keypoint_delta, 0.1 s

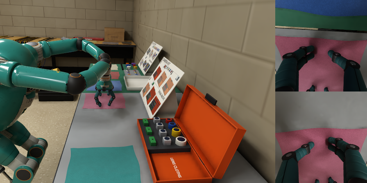R -170 501 1159, -1 100 0, -99 -1 -14, 36, tips 0 -27 145, 12 26 147, -12 26 147. L -197 501 1331, 0 100 -1, 99 0 14, 36, tips 0 27 146, 12 -26 146, -12 -26 146. Base. Camera 518, 2 34 94, 100 -5 0

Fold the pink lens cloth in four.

R500504500491499499510499501t500505500i500495500m500495500 L500504500491499499510499502t500495500i500505500m500505500 B500500500
